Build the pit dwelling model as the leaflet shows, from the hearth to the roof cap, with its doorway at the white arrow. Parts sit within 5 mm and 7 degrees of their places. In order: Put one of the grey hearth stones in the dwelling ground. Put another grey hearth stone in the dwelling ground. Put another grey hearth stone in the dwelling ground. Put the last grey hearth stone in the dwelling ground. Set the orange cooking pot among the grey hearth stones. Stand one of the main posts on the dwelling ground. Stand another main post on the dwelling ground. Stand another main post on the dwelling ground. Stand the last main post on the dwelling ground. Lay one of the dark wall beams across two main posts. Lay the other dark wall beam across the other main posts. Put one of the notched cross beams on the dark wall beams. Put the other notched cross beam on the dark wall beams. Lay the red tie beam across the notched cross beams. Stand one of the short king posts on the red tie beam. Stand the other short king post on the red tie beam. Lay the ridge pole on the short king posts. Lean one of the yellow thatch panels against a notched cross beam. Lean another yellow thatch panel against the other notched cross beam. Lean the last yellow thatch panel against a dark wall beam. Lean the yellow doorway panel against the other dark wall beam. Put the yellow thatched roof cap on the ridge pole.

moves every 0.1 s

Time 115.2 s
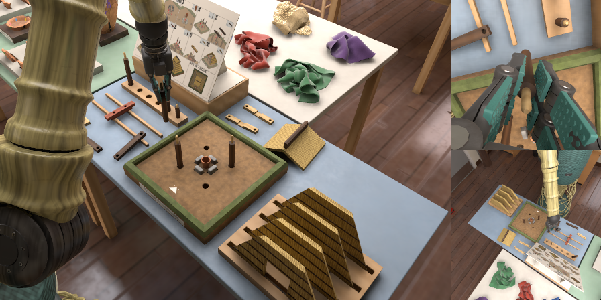C546 R453679483500600500596500528013e455527408

R527493453
R527493453
R527493454
R527494454
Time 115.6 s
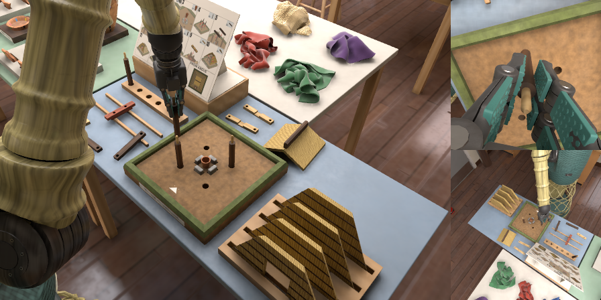C546 R464676463500600500596500528013e463519394

R527494453
R527494454500500500500
R527497454
R527502454
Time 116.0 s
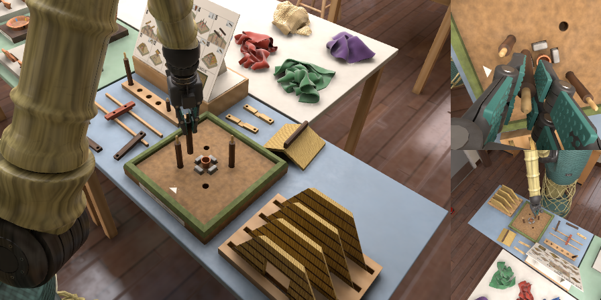C546 R476674442499600501596500528013e470514378

R526512457
R523521462
R515526476
R507525489
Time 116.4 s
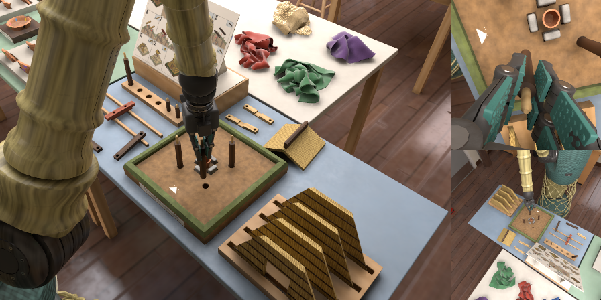C546 R485682427499600501596501528013e477516374

R502516497
R500505500
hold
hold
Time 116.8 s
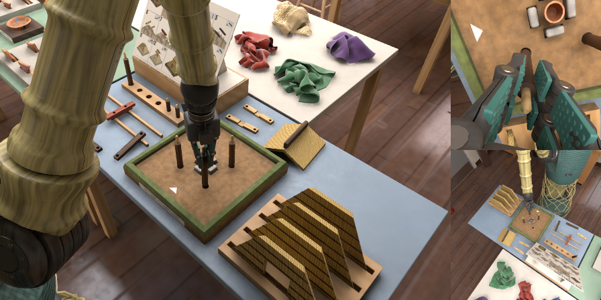C546 R485686425500600500596500528013e477518379

hold
R500502501501500500500
R500504500502500501500
R500505500
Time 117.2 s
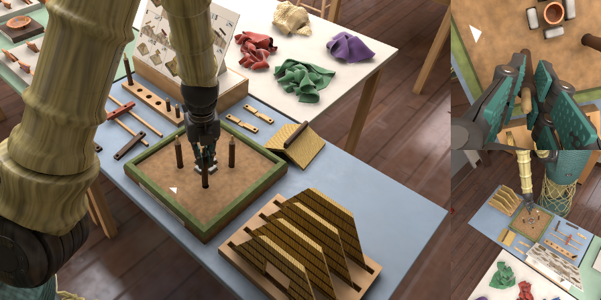C546 R485687426499600502596500528013e478518379

R500505500
R499505500
R499506500
R500506500
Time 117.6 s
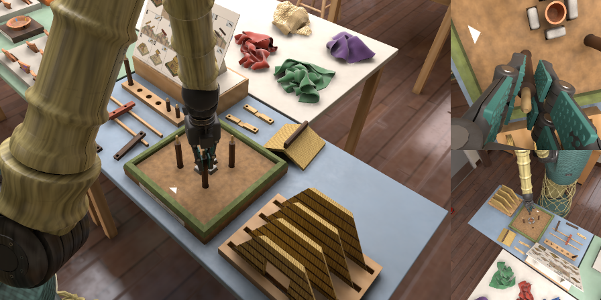C546 R486689425499600502596500528013e478519381

R500507501
R500506500
R499505500
R499505500
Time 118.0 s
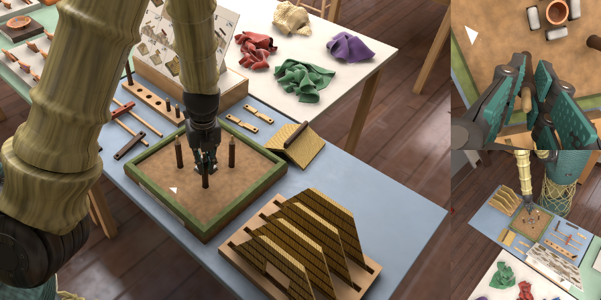C546 R486692425499600502596501528013e479521384

R500506500
R500506500
R500505500
R499503500
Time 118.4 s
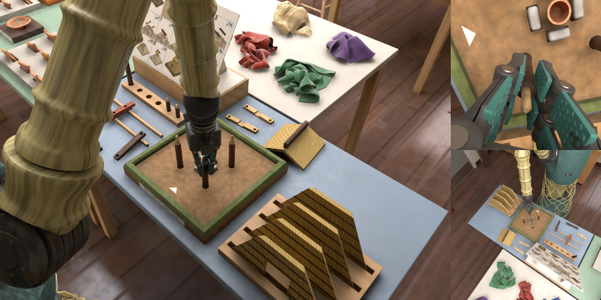C546 R486694425499600502596501528013e480523387

hold
hold
hold
R500501500500500501514
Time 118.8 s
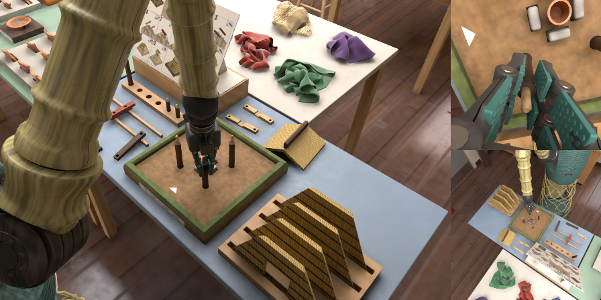C546 R486695425499600502596500528013e479523387

hold
R500500500500500500500
hold
hold
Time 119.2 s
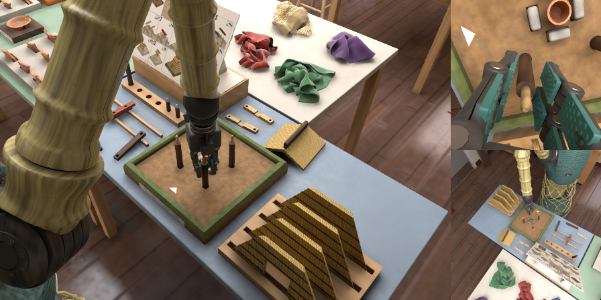C546 R486695426499600502596501528027e480523387

hold
R500484500
R499466501
R496455504
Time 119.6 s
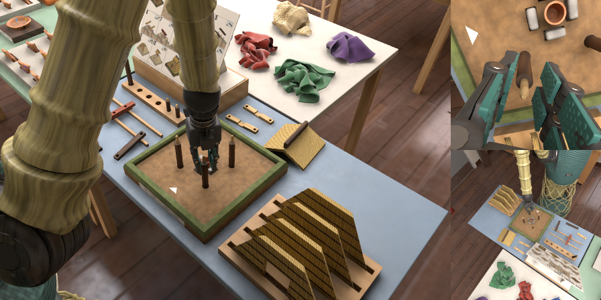C546 R486688426499600502596501528027e479519380

R492454510500501500508
R484465525499502500500
R476479539499502500500
R472491546499503500500
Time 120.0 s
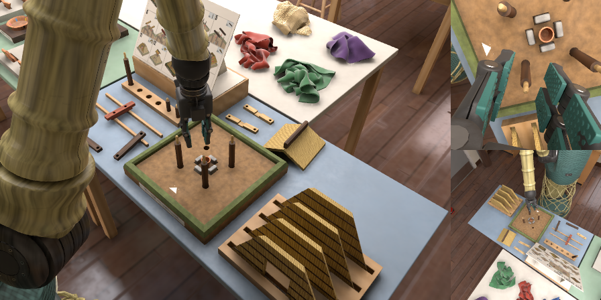C546 R481673433499600502596500526035e471512372

R471496547500503500500
R471498546500503500500
R471500546500503501500
R471501547500502501500
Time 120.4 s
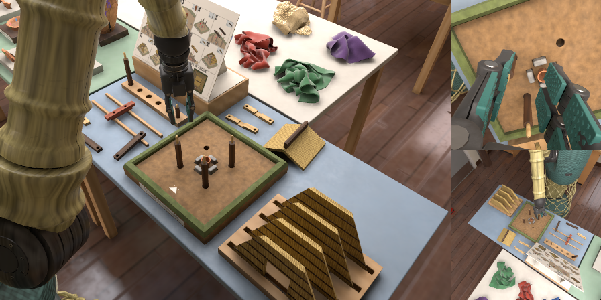C546 R469671453500600501598500522035e462515386

R471501547500502500500
R471501546501503500500
R470501546501503500500
R471501546
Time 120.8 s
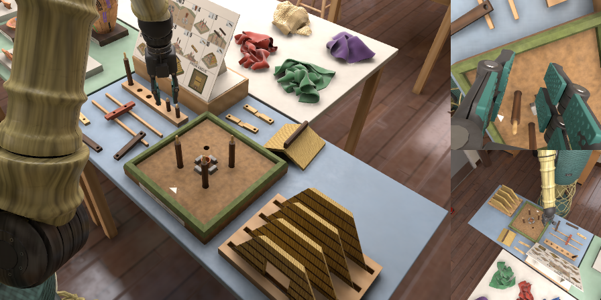C546 R455672476500600500598500518035e453521400

R472501546500502501500
R472500546500503501500
R471500546501503500500
R471501546501503500500
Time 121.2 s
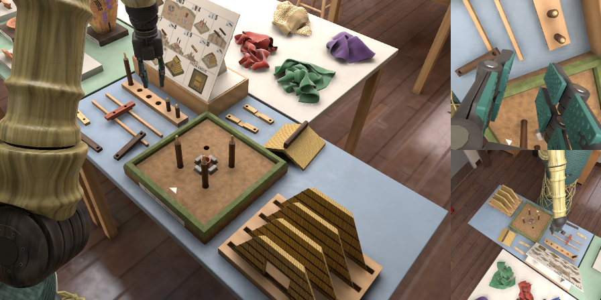C546 R444672494500600499599500514035e444528412

R471501546501503500500
R472501546500503500500
R471500546
R471500546501502500500
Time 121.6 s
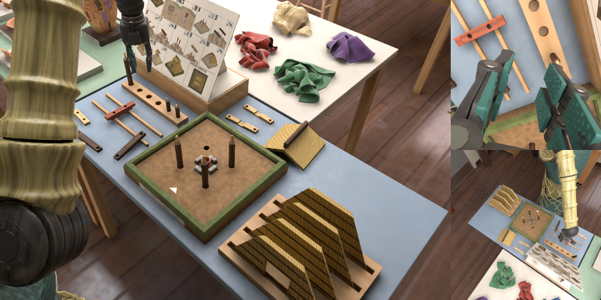C546 R430672517500600499600500510035e435538424

R472501546501503500500
R472501545501503500500
R471502545501503500500
R472503545500503500500
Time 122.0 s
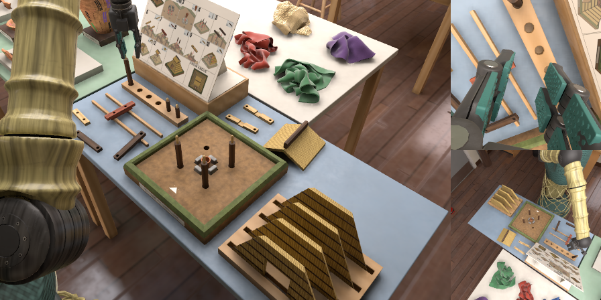C546 R418673537500600499600500505035e426551436

R473505543500502500500
R479509535501502500500
R486511524
R493506511
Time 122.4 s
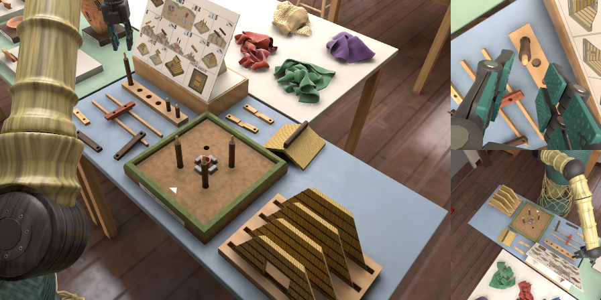C546 R408676552501600498600500503035e420566445

hold
hold
hold
hold
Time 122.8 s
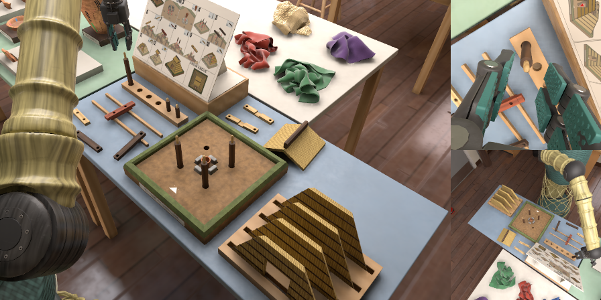C546 R408677553500600499600500503035e420567445

hold
R501500500
hold
hold
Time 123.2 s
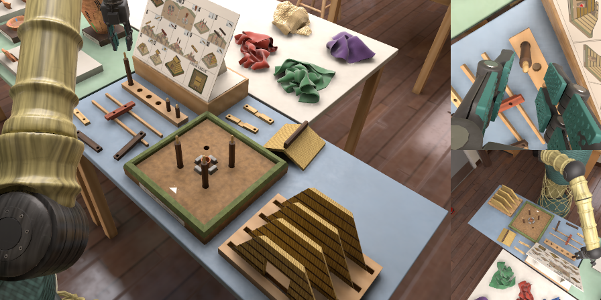C546 R408677553500600499600500503035e420567445

hold
R500509500
R500518500
R500524500
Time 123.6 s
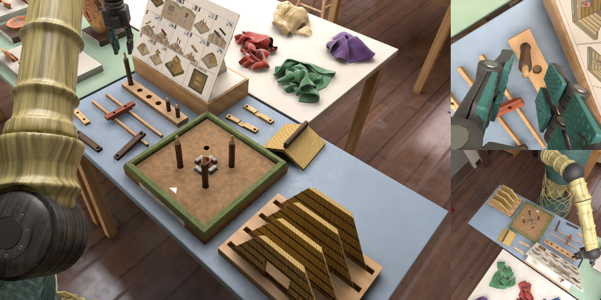C546 R408682553500600499600500503035e420569446

R500523500
R499521500
R499521500
R500519500
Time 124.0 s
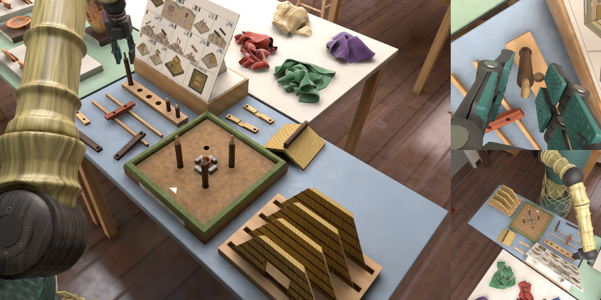C546 R408692553500600499600500503035e420574449

R500514499
R500509499
R500506500
hold
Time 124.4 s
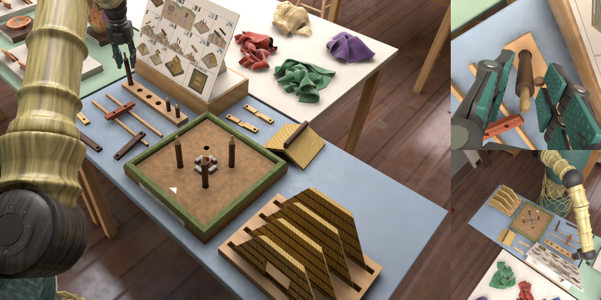C546 R408696553500600499600500503035e420577450

hold
R500499499500501500472
hold
hold
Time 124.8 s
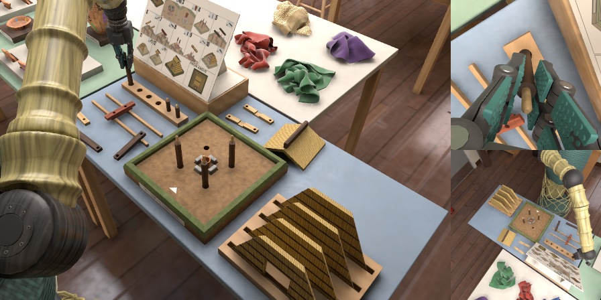C546 R408695553500600499600500502013e420577450

hold
hold
hold
R499491500
R500482499
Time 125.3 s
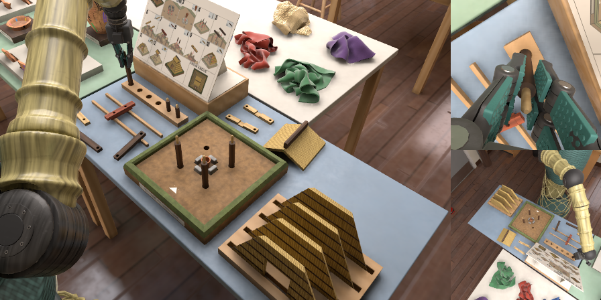C546 R408693553500600499600500502013e420576450

R503472496
R507468491
R517466481e515465482
R526471470e521459478
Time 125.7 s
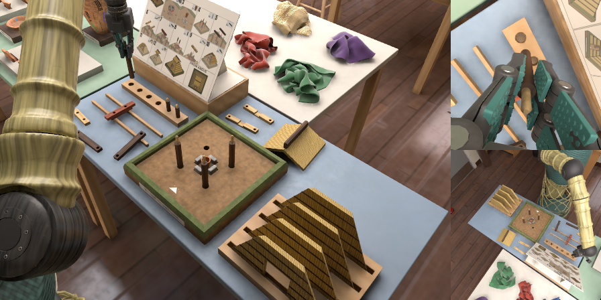C546 R413680547501600500600499502013e423564444

R532479464e522460476
R535486461e521464476
R535493460
R536496460
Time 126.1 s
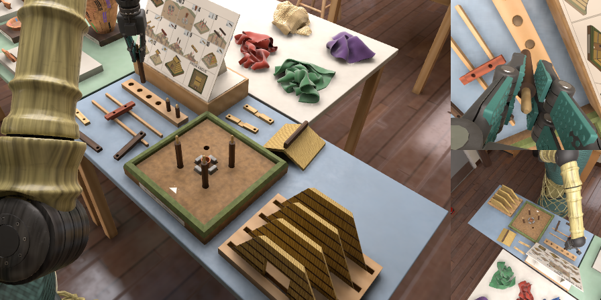C546 R428675530500600500600500502013e432548433

R537497459
R536497459
R535498459
R536498459
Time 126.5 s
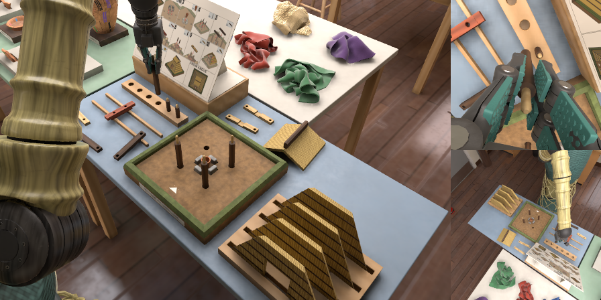C546 R442674514500600500600500502013e442537423

R536497460500499500500
R535497460
R536497459
R535497460
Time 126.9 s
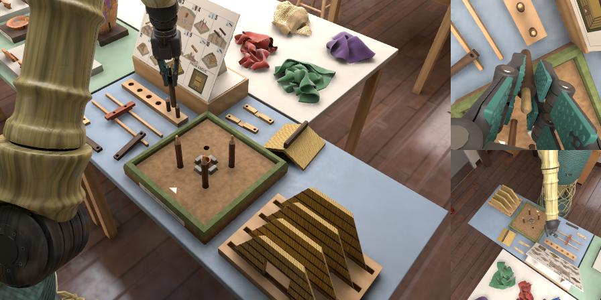C546 R457673496500600501600500503013e452529412

R536498460
R536499459
R535502460
R534506461
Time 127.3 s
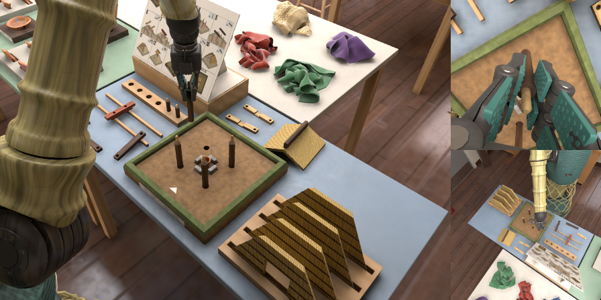C546 R475673476500600501600500503013e463524400

R532516464
R527525469
R518529480
R509525491
